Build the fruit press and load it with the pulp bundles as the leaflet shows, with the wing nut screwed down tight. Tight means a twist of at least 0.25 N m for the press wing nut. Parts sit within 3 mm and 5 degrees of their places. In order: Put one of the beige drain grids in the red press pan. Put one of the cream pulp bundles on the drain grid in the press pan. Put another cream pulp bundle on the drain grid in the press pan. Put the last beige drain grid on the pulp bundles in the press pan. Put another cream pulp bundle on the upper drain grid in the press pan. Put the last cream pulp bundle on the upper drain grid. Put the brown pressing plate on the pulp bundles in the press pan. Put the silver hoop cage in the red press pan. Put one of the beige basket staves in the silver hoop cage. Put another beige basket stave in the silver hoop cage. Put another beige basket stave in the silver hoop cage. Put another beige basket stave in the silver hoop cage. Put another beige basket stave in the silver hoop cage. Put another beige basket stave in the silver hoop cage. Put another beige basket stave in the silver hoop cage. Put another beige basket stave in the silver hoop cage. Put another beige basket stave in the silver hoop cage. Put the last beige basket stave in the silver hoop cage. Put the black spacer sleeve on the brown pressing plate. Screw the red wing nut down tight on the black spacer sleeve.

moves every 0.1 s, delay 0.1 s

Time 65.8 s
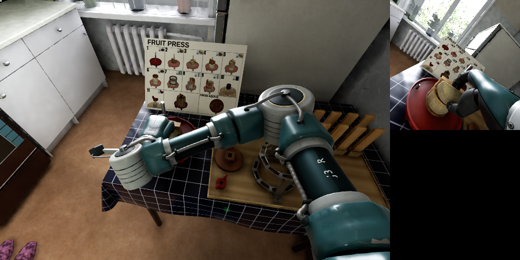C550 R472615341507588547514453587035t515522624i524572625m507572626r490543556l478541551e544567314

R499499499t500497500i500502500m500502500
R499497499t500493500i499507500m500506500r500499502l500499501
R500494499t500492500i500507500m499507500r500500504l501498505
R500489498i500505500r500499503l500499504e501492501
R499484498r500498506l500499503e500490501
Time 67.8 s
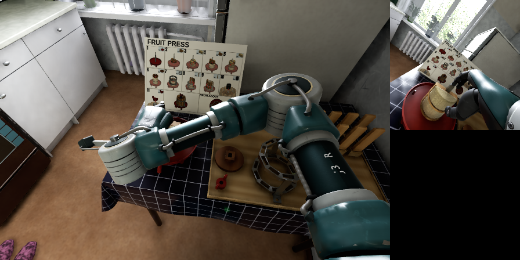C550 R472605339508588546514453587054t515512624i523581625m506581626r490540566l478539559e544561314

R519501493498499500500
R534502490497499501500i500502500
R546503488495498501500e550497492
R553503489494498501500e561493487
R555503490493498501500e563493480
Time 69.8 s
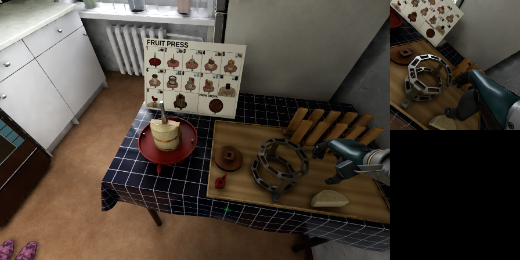C550 R589613309500600507501493600058t515511624i524583625m506583626r490540566l478539559e623559209

R528531480496498500500
R518536489497499500500e497500494
R509534496498500499500
R502524499
R499511499
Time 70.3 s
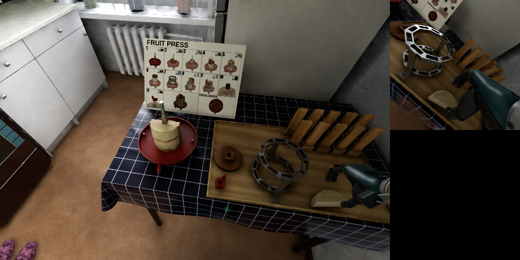C550 R601630302500600501499499600058t515511624i524583625m506583626r490540566l478539559e620558200

hold
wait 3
R499499500
R499499501
hold
hold
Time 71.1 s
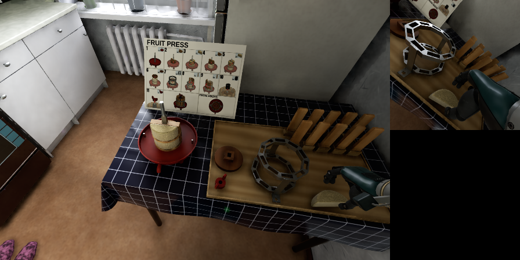C550 R601631302500600501500499600058t515511624i524583625m506583626r490540566l478539559e621558201

hold
R498507500t500506500i500495500m500494500
R498514500t500512500i500489500m500489500
R499517500t500512500i500488500m500488500
R499515500t500501500i500499500m500499500
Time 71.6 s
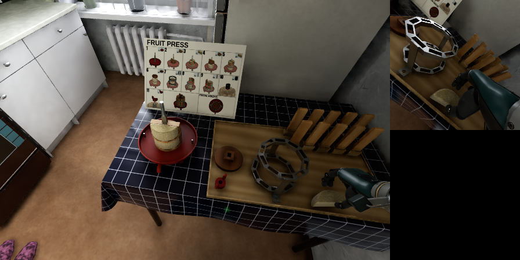C550 R601635302500600501499499600042t515518624i524576626m506575626r490540566l478539559e621558202

R499509500t501508498i500496499m500496498r500501499l501500499
Rt501516496i499493498m500492497r500500497l501500497
Rt502522495i499488498m500488497r500500497
Rr500500497
Rm500489497r500500497l500500498
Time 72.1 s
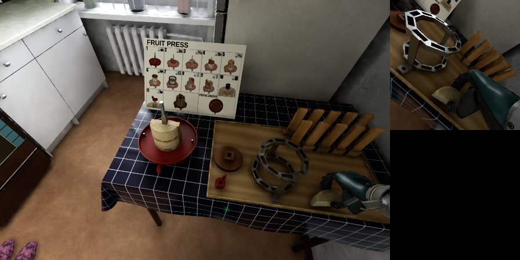C550 R601638302500600501499499600032t515524624i523571625m506571625r490540563l479539556e622558204

Rl501501498
R499498499t501519495r500500497l501501498
R498486499m500490497r500501497l500501498
R498471500e496501488
R496457502r500501497l500500498
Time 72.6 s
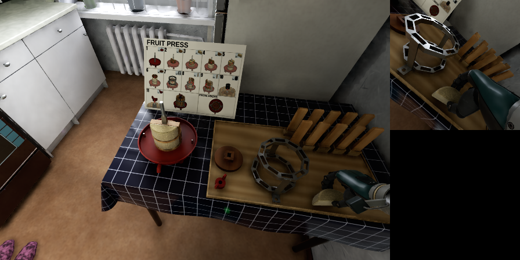C550 R601634302500600501500499600032t516524624i524571625m506571625r490540559l479541553e621558203

R493448505499500500500
R483448512497500500500
R472454520496501500500t501518495r500501499l500501499
R460466530495502500500
R452479536493502500500
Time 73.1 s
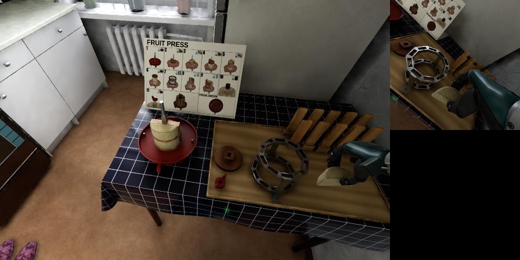C550 R592609308500600497501503600032t515524624i524571625m506571625r490541557l478541551e622558206

R449488539493502500500r499501499
R448491539493503500500
R447492538493503500500
R446492538494502500500e481488579
R447492538494502500500e474486574
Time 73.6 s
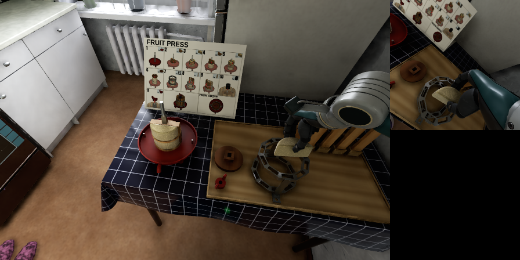C550 R565603328499599483505517598032t515524624i524571625m506571625r490542556l478542551e624555248

R447492538494502500500e467486569
R447493537493502501500
R447492538494502501500
R447492538494503501500
R447493538494503501500
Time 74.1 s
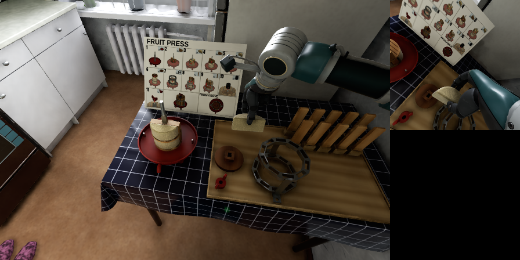C550 R536599348497596471509529595032t515524624i524571625m506571625r490542556l478542551e605548285

R447493537494502501500e444493543
R448493537494502501500
R447493536494503501500
R446497533495502501500
R445503524496502501500
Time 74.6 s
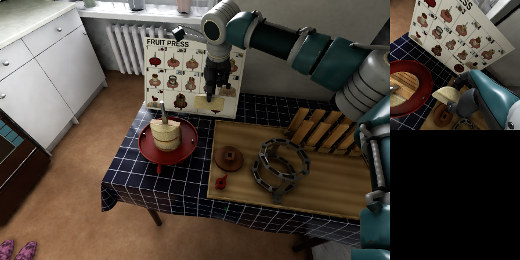C550 R508596368494591459513542590032t515524624i524571625m506571625r490542556l478542551e574546307

R447509514497502501500
R451515503498501500500e452508507
R457519494499501500500e463509504
R465518490e475507501
R474515489
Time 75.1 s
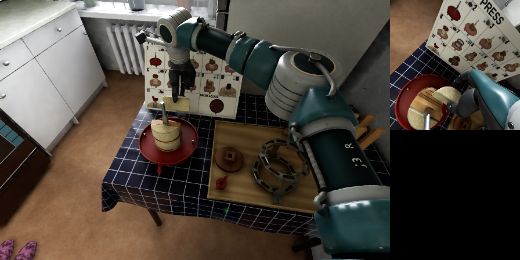C550 R482603371492588454515547587032t515524624i524571625m506571625r490542556l478542551e545550314

R486508493
hold
hold
hold
hold
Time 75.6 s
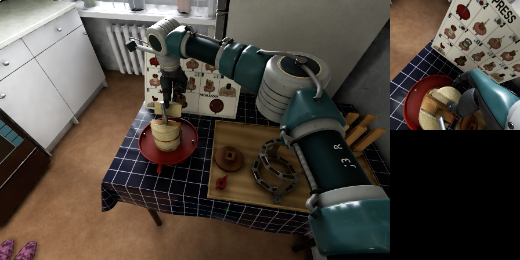C550 R477606369492588454515547587032t515524624i524571625m506571625r490542556l478542551e541551314

hold
R499499498
R500499497
hold
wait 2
R498507497500499500500
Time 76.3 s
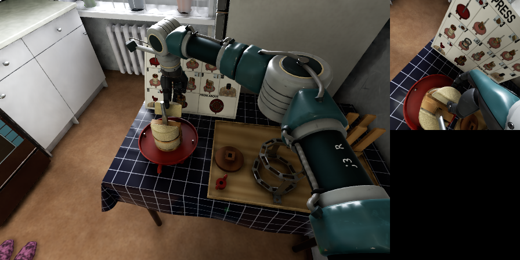C550 R478606369492589454515547587032t515524624i524571625m506571625r490542556l478542551e542551314

R498514494
R498516494500499500500
R498513495500499500500
R499509497
R499505498
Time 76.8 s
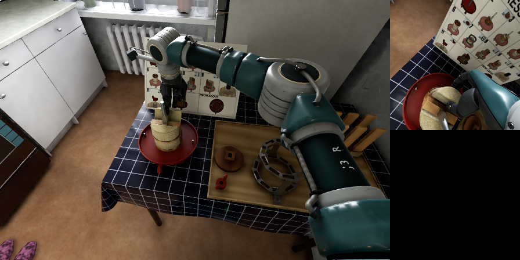C550 R477613367492588454513547587032t515524624i524571625m506571625r490542556l478542551e542555314

R500502499
hold
hold
R499502499t500509498i500496499m500495498
Rt500501500i500501500m500500501
Rt500499500m500501500
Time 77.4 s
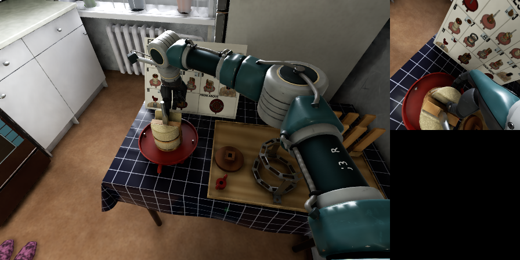C550 R477614367492588454513547587033t515523624i524571625m506571625r490542556l478542551e542555314

Ri500502500m500502500
R500500498t500499500i500503500m500503500
Rt500499500i500504500m500504500
R500496499t500492500i500508500m500508500r500500503l500499503
R499494499t500491500r500499504
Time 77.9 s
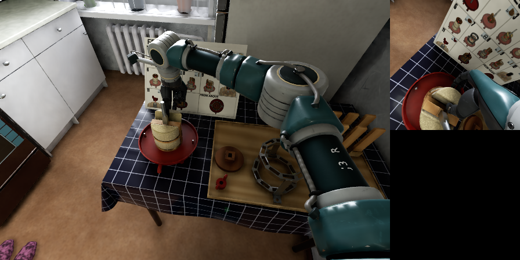C550 R477614367492588454513547587039t515520624i524574625m506574625r490542556l478542551e543556314

R499489500t500494500r500498507l501498506
R499484500
R500480503t500501500r500500504l500500503
R500480505r500500502l500500502
R500486503r500500502l500500502
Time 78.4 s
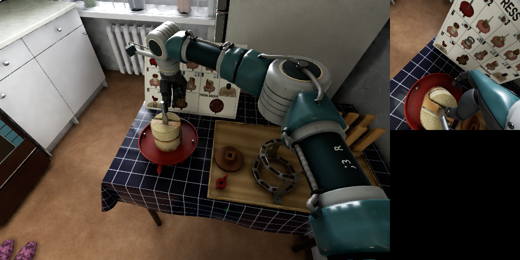C550 R477608368492588454513547587053t515512624i524580625m506581625r490540563l479539557e542553314

hold
Rr500500501
Rr500500501
hold
hold
R512504492503500500500t500499500i500501500m500501500
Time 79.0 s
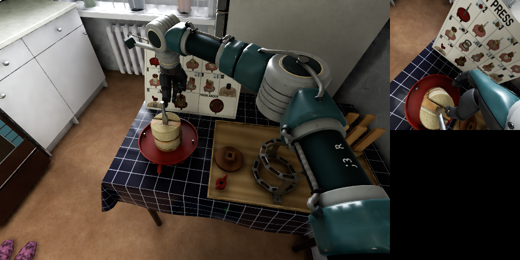C550 R477604369492588454513547587053t515513624i524580625m506581625r490540566l478539559e541551314

R525508484507501500500e544500497
R539512476510502500500e560498492
R546515471512502500500
R551517467513502500500
R552518465514502500500
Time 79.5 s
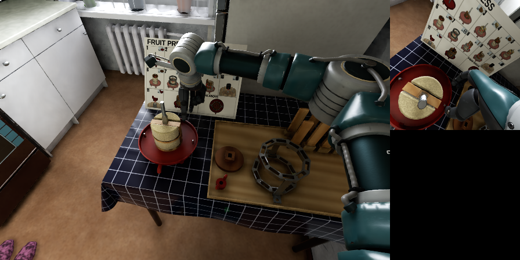C550 R495610359491595470516532594054t515512624i524581625m506582625r490540566l478539559e565551311

R553519465514502499500e562505468
R553520465514502499500
R551522466513502500500
R547526468512501500500
R532529478509501499500
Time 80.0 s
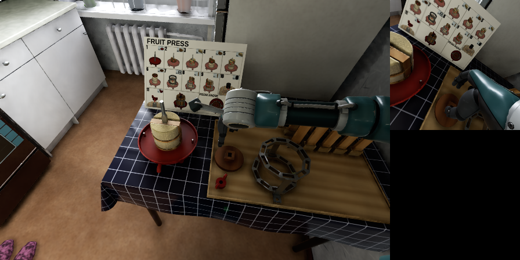C550 R524621342490599496520506598054t515512624i524581625m506582625r490540566l478539559e598555293

R515530488e513513486
R503521496501500499500
R500508499
hold
hold
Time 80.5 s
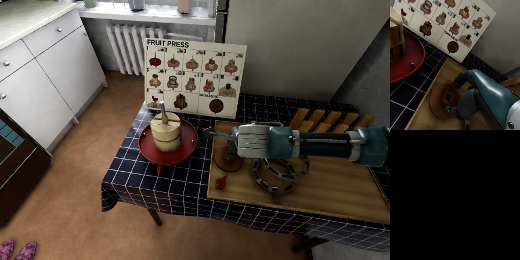C550 R530632338491600502520500598054t515512624i524581625m506582625r490540566l478539559e605562285

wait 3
R498499500
hold
R499499500
hold
hold
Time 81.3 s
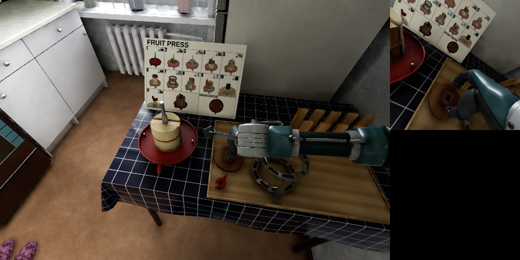C550 R530632339491600502520500598054t515512624i524581625m506582625r490540566l478539559e605562285

R499508500500501500500t500505500i500495500m500496500
R498517500501503501500t500510500i500490500m500490500
R498521499t500512500i500488500m500488500
R499518499t500511500i500490500m500489500
R500511499t500504500i499498500m500498500
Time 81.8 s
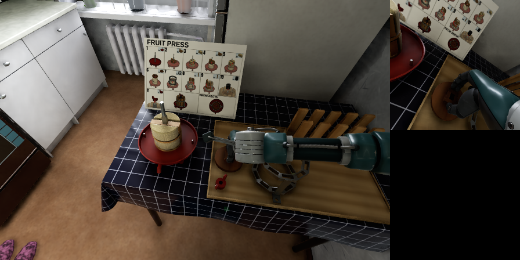C550 R530639339490599503523499597034t515522624i524571625m506571625r490540566l478539559e604565286

Rt500506499i499499500m500499499r500500498l501500499
Rt501511498i499495499m500496499r500500497l501500498
Ri500493499m500494499l501500497
Rt501511498r500500497
Rt501513497m499494498l500500498
R499498499t501514497i499493498m499493498r500501498l500501498
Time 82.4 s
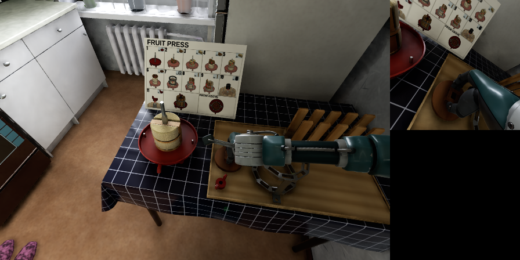C550 R530641339490599503523499597033t515523625i524570626m507571625r490540563l479540557e604567286

R499487499t501515496i499492498r500501498
R498473500e502483500
R494459501t501517496i499491498m500492497r500501498l500500499
R488450503500499499500t501518496l500500499
R479447507t501519495i499490498m500491497r500501498l500500498
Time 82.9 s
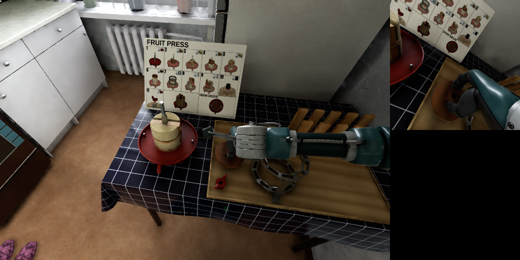C550 R529631339490599503523499597032t515523624i524570625m506570625r490541560l479541555e604561286

R471448511499498500500t501521495
R463452514499498500500t501522494i499489497m500490497e475474523
R459455515500497500500e470473524
R457457515t502524493i498488497m499489496r500500499l500501499e465477524
R457457515500498500500e465478521
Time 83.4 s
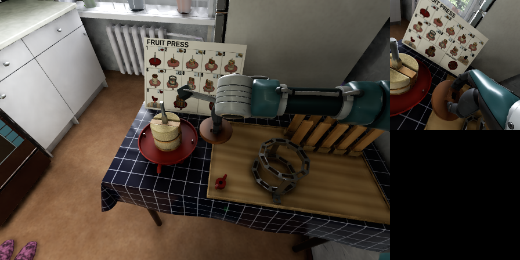C550 R514604345491600502519500598032t515523624i524570625m507570625r490542558l478541553e593548296

R458458515500497500500t503526493i498487497m499488496r500501498e464478518
R460460514501497500500
R468468511501498500500
R477477507
R488488503500499500500
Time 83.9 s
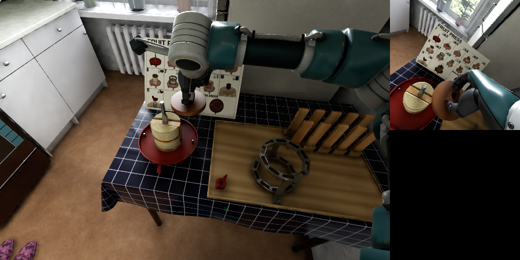C550 R493583353491600502515500599031t515524624i523570625m506570625r490543556l478542552e575537305

hold
hold
hold
hold
hold
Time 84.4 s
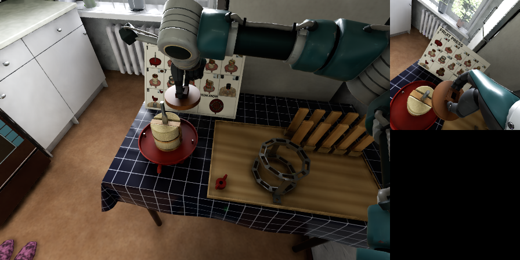C550 R490580354491600502514500599031t515524624i523570625m506570625r490543556l478542552e572536306

R499500499
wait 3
R483501499501501500500
R468503499
R460504498501500499500e464496510
R464503499502501499500e467497508
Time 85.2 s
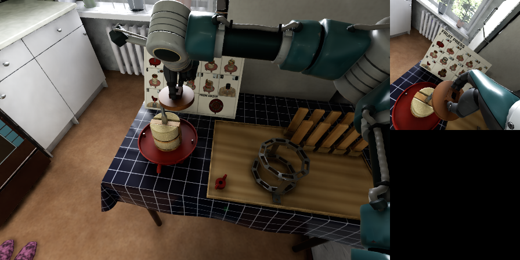C550 R484581354491600502515499599031t515524624i523570625m506570625r490543556l478542552e565536308

R478503498e480501505
R493506499
R500508499
R500509499
R499506499
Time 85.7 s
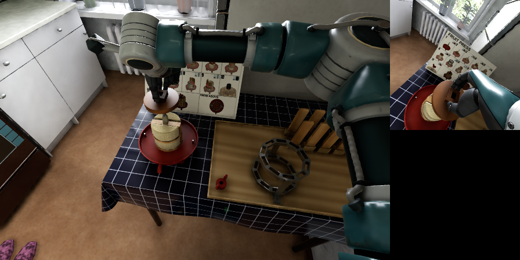C550 R474585354491600504516498599031t515524624i523570625m506570625r490543556l478542552e557537311

R499502499
hold
hold
R499512499
R499525499
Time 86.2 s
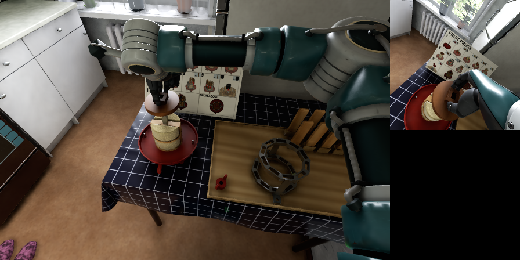C550 R474587354491600504516497599031t515524624i523570625m506570625r490543556l478542552e557538311

R499531499
R499530499e501513502
R499526499
R499521498
R499523498
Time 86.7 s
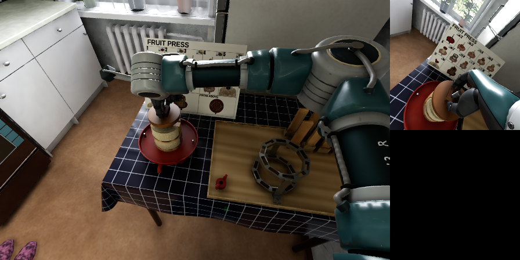C550 R474600354491599505516497599031t515524624i523570625m506570625r490543556l478542552e556544313

R499525499
R499526499
hold
hold
R500517499
R500509499
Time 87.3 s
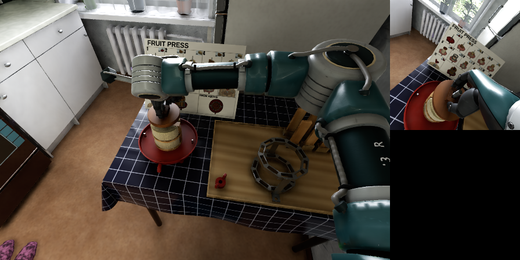C550 R474600356490599506516496599031t515524624i523570625m506570624r490543556l478542552e556546314

R500503499
R500498499
R499498498
R499498498
hold
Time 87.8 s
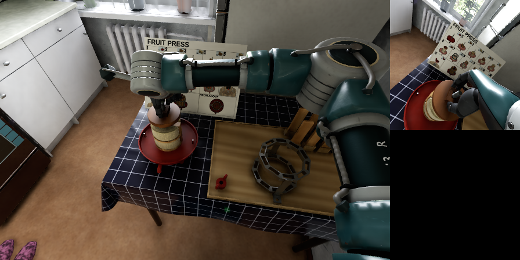C550 R474599354491600503516498599032t515523624i523570626m506570625r490543556l478542552e556545312

hold
hold
hold
hold
R499498499
hold
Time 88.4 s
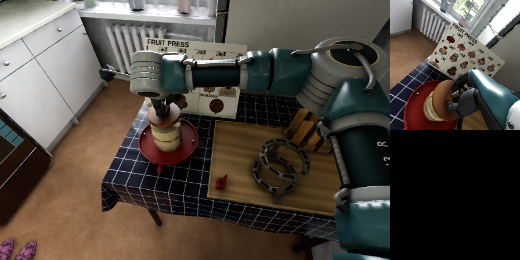C550 R474599354491600504516498599032t515524624i523570626m506570625r490543556l478542552e557545312

hold
hold
R500500499499501500500
R501501500496504501500
R500501500496504501500
R499502500
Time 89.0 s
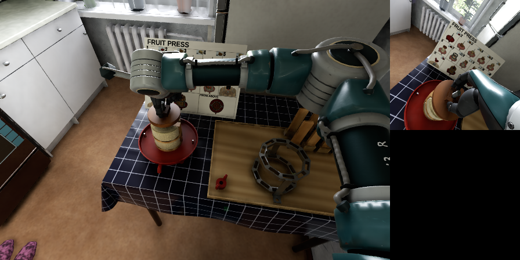C550 R475599354491600502518500598032t515524624i523570626m506570625r490543556l478542552e557545312

R499503499499501500500e499499500
R500504499
R500506499
R499500499
hold
